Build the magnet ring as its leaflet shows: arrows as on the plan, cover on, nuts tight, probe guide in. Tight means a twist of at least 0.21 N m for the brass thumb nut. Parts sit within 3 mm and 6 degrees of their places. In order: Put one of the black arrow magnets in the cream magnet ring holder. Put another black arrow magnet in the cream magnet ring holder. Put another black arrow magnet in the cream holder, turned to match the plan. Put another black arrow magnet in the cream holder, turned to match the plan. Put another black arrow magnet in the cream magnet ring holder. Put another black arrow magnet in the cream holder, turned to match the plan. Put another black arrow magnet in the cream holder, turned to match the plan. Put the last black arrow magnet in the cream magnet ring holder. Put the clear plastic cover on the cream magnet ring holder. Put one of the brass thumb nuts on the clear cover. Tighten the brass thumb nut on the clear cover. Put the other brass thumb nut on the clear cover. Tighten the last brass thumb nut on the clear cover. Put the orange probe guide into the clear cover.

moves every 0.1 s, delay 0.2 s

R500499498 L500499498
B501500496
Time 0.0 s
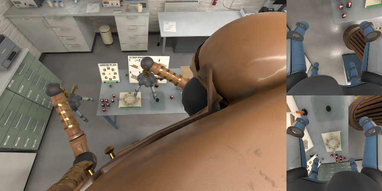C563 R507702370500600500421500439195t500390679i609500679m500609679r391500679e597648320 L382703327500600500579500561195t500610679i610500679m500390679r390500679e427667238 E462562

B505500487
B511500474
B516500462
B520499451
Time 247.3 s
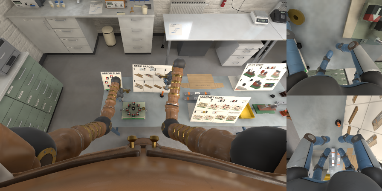C563 R559718383499600500570501571045t500468679i532500679m500533679r468500679e539667281 L436770375490599487579500439020t500520679i647500657m500481679r354500658e441668284 E500563

L498499496500502500500
L499499496
L499499497500501500500
hold
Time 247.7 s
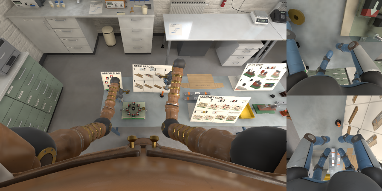C563 R559718383499600500570501571045t500468679i532500679m500533679r468500679e539667282 L435770374490599487577499437020t500520679i646500657m500481679r354500658e440668283 E500563

hold
L500499499
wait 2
L500498499
L500496499
L500492499
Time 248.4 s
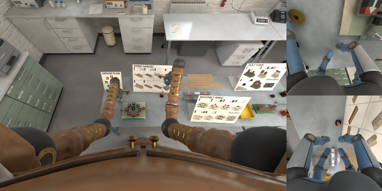C563 R559718383499600500570500571045t500468679i532500679m500533679r468500679e539667282 L435770373490599487577499436020t500520679i646500657m500481679r354500658e440668283 E500563

L500488500
L500483501500501500500
L501481501500502500500
L504479503501505499500
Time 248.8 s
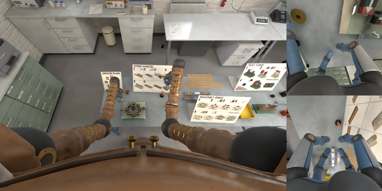C563 R559718383499600500570500571045t500468679i532500679m500533679r468500679e539667282 L435767374490599487577499436020t500520679i646500657m500481679r354500658e440668282 E500563

L507479504501508499500
L510481506501511498500
L514484507502513497500
L518486509502514497500
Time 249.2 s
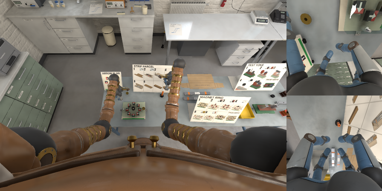C563 R559718383499600500570501571045t500468679i532500679m500533679r468500679e539667282 L436758375490599489572499430020t500520679i646500657m500481679r354500658e440669280 E500563

L519488509502514497500
L519489509502514497500
L519490508502514497500
L517491508502514497500
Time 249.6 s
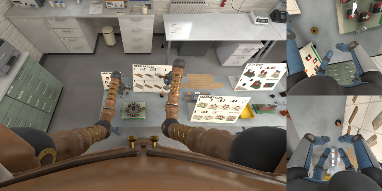C563 R559718383499600500570500571045t500468679i532500679m500533679r468500679e539667282 L443752380493600494555499416020t500520679i646500657m500481679r354500658e441669280 E500563

L515491508502514497500
L513492506502514497500
L510494504502513497500
L506496502501509498500
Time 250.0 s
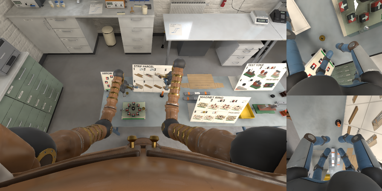C563 R559718383499600500570500571045t500468679i532500679m500533679r468500679e539667282 L452747384497600498533500405020t500520679i646500657m500481679r354500658e442669281 E500563

L504497501501505499500
L502498500501502499500
hold
hold
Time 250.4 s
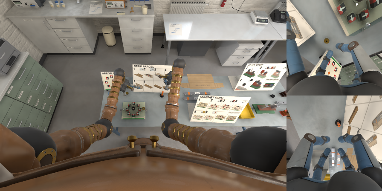C563 R559718383499600500570500571045t500468679i532500679m500533679r468500679e539667282 L455746386499600500521501402020t500520679i646500657m500481679r354500658e442669281 E500563

L500499499500500500500t500504501i498500501m500495501r501500501
Lt500524507i490500508m500474507r510500508
Lt500556508i478500515m500443507r518500513
Lt500571501i472500517m500424500r525500516
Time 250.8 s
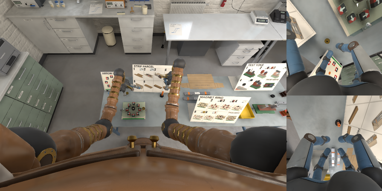C563 R559718383499600500570500571045t500468679i532500679m500533679r468500679e539667282 L455746386500600501520501402026t500523680i644500659m500478680r355500658e442669281 E500563

Lt500558494i474500514m500443496r526500514
Lt500529494i484500507m500468494r519500508
Lt500515495m500483494
hold
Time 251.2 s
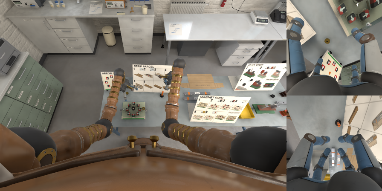C563 R559718383499600500570501571045t500468679i532500679m500533679r468500679e539667282 L455746386499600500520501402177t500600683i614500677m500403684r384500677e442669281 E500563

Lt500505498
Lt500504499
Lt500501499
Lt500491500i494500500m500506500r506500500
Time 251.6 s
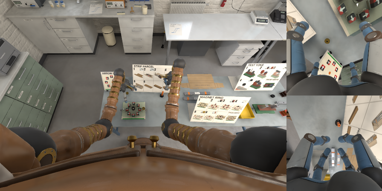C563 R559718383499600500570500571045t500468679i532500679m500533679r468500679e539667282 L455746386499600501520501402195t500610679i610500679m500391679r391500679e442669281 E500563

L500500499t500487500i488500500m500511500r512500500
L500501500t500488500i488500500m500512500r512500500
L500502501t500492500i489500500m500511500r512500500
L501503502t500495500i489500500m500511500r512500500
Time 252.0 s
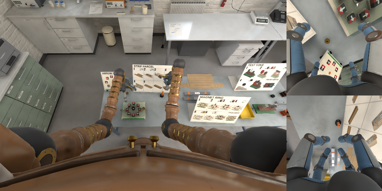C563 R559718383499600500570500571045t500468679i532500679m500533679r468500679e539667282 L455746386499600500520501402181t500600679i600500679m500400679r400500679e442668282 E500563

L501504503t500496500i488500500m500511500r512500500
L501505504t500494500i488500500m500511500r512500500
L502506504t500493500i488500500m500511500r512500500
L502507505t500492500i488500500m500512500r512500500
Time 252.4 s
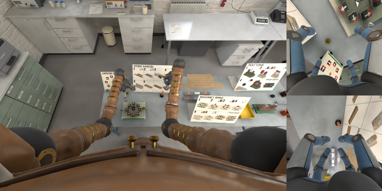C563 R559718383499600500570500571045t500468679i532500679m500533679r468500679e539667282 L455748387499600500521501402162t500593679i588500679m500412679r413500679e442668283 E500563

L502509505t500491500i488500500m500512500r512500500
L501509506t500491500i488500500m500512500r512500500
L501508506t500491500i488500500m500512500r512500500
L501509505t500491500i488500500m500512500r512500500
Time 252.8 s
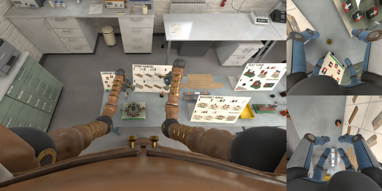C563 R559718383499600500570500571045t500468679i532500679m500533679r468500679e539667281 L456752390499600500520500402137t500583679i573500679m500426679r428500679e443667287 E500563

L501509505t500490500i488500500m500512500r512500500
L501509505500500500500t500489500i488500500m500512500r512500500
L501510505t500488500i488500500m500512500r512500500
L501510504t500488500i488500500m500513500r512500500
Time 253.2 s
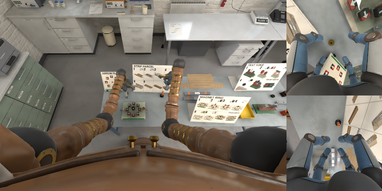C563 R559718383499600500570500571045t500468679i532500679m500533679r468500679e539667281 L456757393499600500520500402107t500569679i557500679m500442679r444500679e443664292 E500563

L501510503t500488500i488500500m500513500r512500500
L500511501t500487500i487500500m500513500r512500500
L500511501t500487500i488500500m500513500r512500500
L500510501t500487500i494500500m500506500r505500500
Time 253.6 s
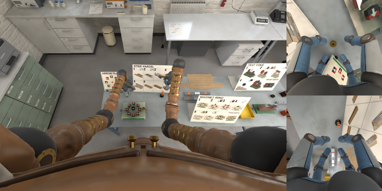C563 R559718383499600500570500571045t500468679i532500679m500533679r468500679e539667281 L457762395499600500520500402076t500553679i542500679m500458679r458500679e444663295 E500563

L500509500t500487500i495500500m500505500r504500500
L500508499t500498499i496500499m500504499r503500499
L500507499t500497498i492500497m500508497r509500497
L500505499t500495500i499500500m500501500r501500500
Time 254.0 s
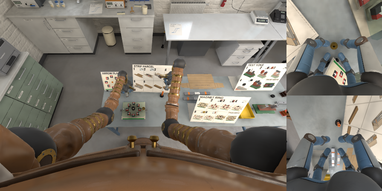C563 R559718383499600500570500571045t500468679i532500679m500533679r468500679e539667281 L457767396499600500520500402050t500537679i533500679m500467679r467500679e444661298 E500563

L500504499t500496500i497500499m500503499r502500499
L500503499t500495499i494500498m500506498r505500498
Lt500499500i503500501m500497501r498500501
L500500499t500499501
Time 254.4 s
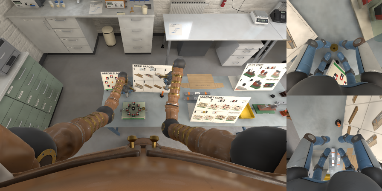C563 R559718383499600500570500571045t500468679i532500679m500533679r468500679e539667281 L457770396499600500520500402042t500533678i528500678m500471678r471500678e444661299 E500563

hold
hold
hold
hold
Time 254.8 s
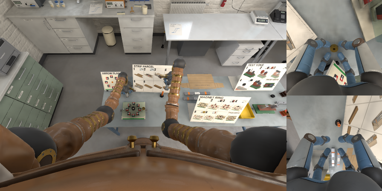C563 R559718383499600500570500571045t500468679i532500679m500533679r468500679e539667281 L457771396499600500520500402044t500532679i532500679m500468679r469500679e444661299 E500563

hold
L500500499
L500502499
L501503498
L501502498
L500501499
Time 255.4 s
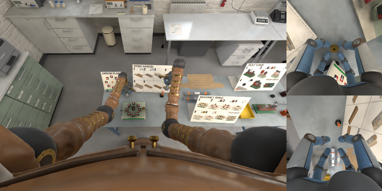C563 R559718383499600500570500571045t500468679i532500679m500533679r468500679e539667281 L457771396499600500520500402044t500532679i532500679m500468679r469500679e444660300 E500563

L500500499
hold
Lt500497500i497500500m500503500r503500500
Lt500495500i495500500m500506500r505500500
Lt500495500i495500500
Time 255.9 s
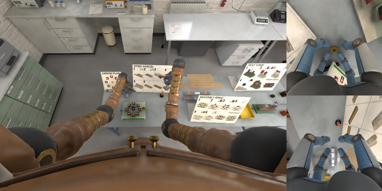C563 R559718383499600500570500571045t500468679i532500679m500533679r468500679e539667281 L457772396499600500520500402044t500532679i532500679m500468679r469500679e444660300 E500563

Lt500495500i494500500m500506500r505500500
Lt500495500i494500500m500506500r505500500
Lt500495500i494500500m500506500r505500500
Li494500500m500506500r505500500
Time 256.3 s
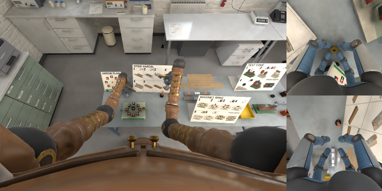C563 R559718383499600500570500571045t500468679i532500679m500533679r468500679e539667281 L457772396499600500520500402032t500526679i526500679m500474679r474500679e444660300 E500563

Lt500497498i497500498m500504498r503500498
Lt500494497i492500496m501508496r507500496
Lt500491495i488500493m501512493r511500494
Li487500493m500513493r512500494
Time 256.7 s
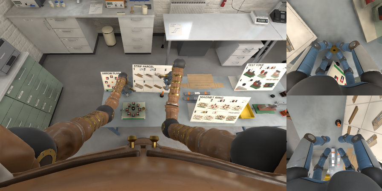C563 R559718383499600500570500571045t500468679i532500679m500533679r468500679e539667281 L457772396499600500520500402027t500523680i523500680m499477680r477500680e444660300 E500563

hold
hold
hold
hold
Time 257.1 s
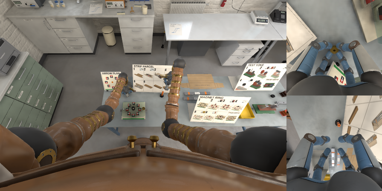C563 R559718383499600500570501571045t500468679i532500679m500533679r468500679e539667281 L457772396499600500520500402025t500523679i522500679m499478679r478500679e444660300 E500563

L500498499
L500497499
L500496498
L500494498
L500494498
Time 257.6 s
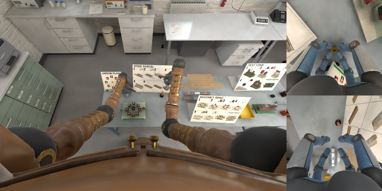C563 R559718383499600500570501571045t500468679i532500679m500533679r468500679e539667281 L457772396499600500520500402025t500523679i522500679m499478679r478500679e444660300 E500563

L500493499
L500492499
L500490499500499500500
L500489499500498500500
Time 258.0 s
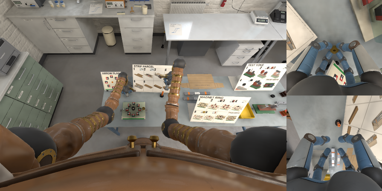C563 R559718383499600500570501571045t500468679i532500679m500533679r468500679e539667281 L457769396499600500520500402025t500523679i522500679m499478679r478500679e444661298 E500563

L500489499500496500500
L500488498499494500500
L500487498500491500500
L500486498500489500500i489501494m502512493
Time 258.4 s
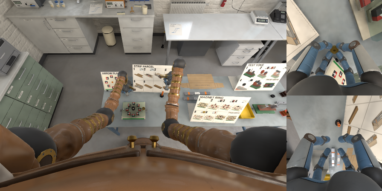C563 R559718383499600500570501571045t500468679i532500679m500533679r468500679e539667281 L457765396500600500524500403025t500523679i522500679m499478679r478500679e444662297 E500563

L500485497500487500500
L500484497500486500500
L500485495500484500500
L499485493499482500500
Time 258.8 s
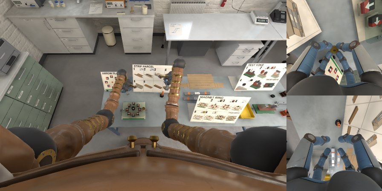C563 R559718383499600500570501571045t500468679i532500679m500533679r468500679e539667281 L457759395500600500540500408025t500523679i522500679m500478679r478500679e444663294 E500563

L499485491499481500500m500512495r511501495
L499487489500482500500
L499490486500482500500
L498492485500481500500
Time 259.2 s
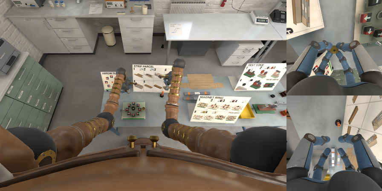C563 R559718383499600500570501571045t500468679i532500679m500533679r468500679e539667281 L456753393500600500563500422025t500523679i523500679m500478679r478500678e444665290 E500563

L498495484500481500500
L498497483499482500500
L498498483499482500500
L498499483500482500500
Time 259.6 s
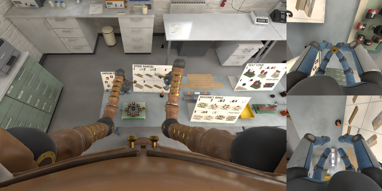C563 R559718383499600500570501571045t500468679i532500679m500533679r468500679e539667281 L456749386500600500585500447025t500523679i522500679m500478679r478500679e444669281 E500563

L498500482500482500500
L498500483500481500500
L498500483499481500500
L499500483499482500500
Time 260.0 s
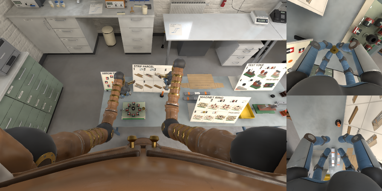C563 R559718383499600500570501571045t500468679i532500679m500533679r468500679e539667282 L455749380500600500595500469025t500523679i522500679m500478679r478500679e444670275 E500563

L499500484500482500500
L498500483500482501500
L498500483500482500500
L498501483500481500500
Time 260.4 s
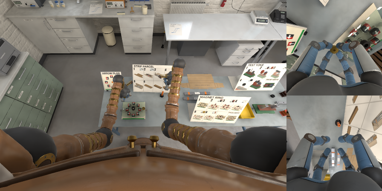C563 R559718383499600500570501571045t500468679i532500679m500533679r468500679e539667282 L454750373501600499600499498025t500523679i522500679m500478679r478500679e443672269 E500563

L498501482500481500500
L498500482500482500500
L498500483499482500500
L499500484499482500500
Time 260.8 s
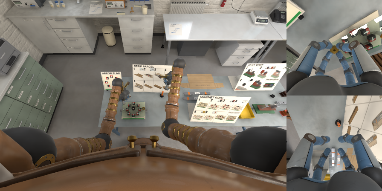C563 R559718383499600500570501571045t500468679i532500679m500533679r468500679e539667282 L453750365500600500596500527025t500523679i522500679m500478679r478500679e442673261 E500563

L499500485500482500500
L498500485500481500500
L498500487500481500500
L499500488500482500500
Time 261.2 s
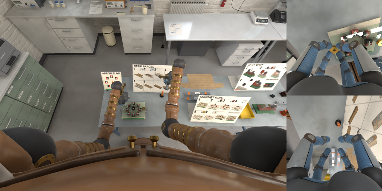C563 R559718383499600500570501571045t500468679i532500679m500533679r468500679e539667282 L452750358501600499582500557025t500523679i522500679m500478679r478500679e440674253 E500563

L499500489500482500500
L499500489500482500500
L499500490499484500500
L499500492499486500500
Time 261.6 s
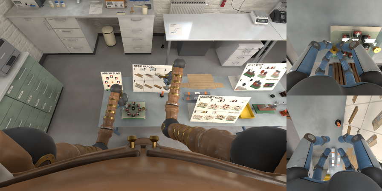C563 R559718383499600500570501571045t500468679i532500679m500533679r468500679e539666282 L451751354501600500565500576025t500523679i522500679m500478679r478500679e439674249 E500563

L500500493500487500500
L500500493500489500500
L500499494500492500500
L500499496500493501500
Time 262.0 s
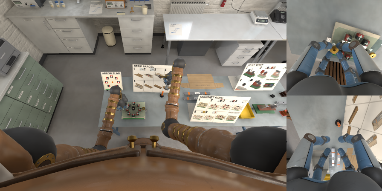C563 R559718383499600500570501571045t500468679i532500679m500533679r468500679e539666282 L451751350501600499546500589025t500523679i522500679m500478679r478500679e439674246 E500563

L500499497500495501500
L500499498500498500500
hold
Lt500491495i489499495m500512494r511501494
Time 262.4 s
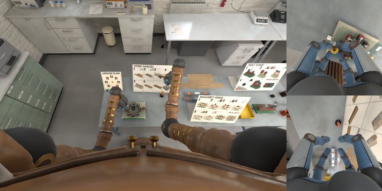C563 R559718383499600500570500571045t500468679i532500679m500533679r468500679e539666282 L451751348500600499536501593025t500523679i522500679m500478679r478500679e438674245 E500563

hold
hold
hold
hold
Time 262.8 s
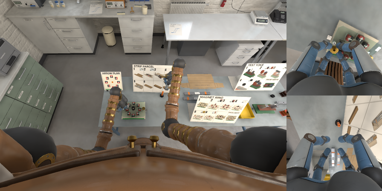C563 R559718383499600500570501571045t500468679i532500679m500533679r468500679e539666282 L451751348501600499535500593025t500522679i523500679m499478679r478500678e438674245 E500563

hold
L500499499500499500500
L500500499
L500502499i489501495
L501503499
L501504499
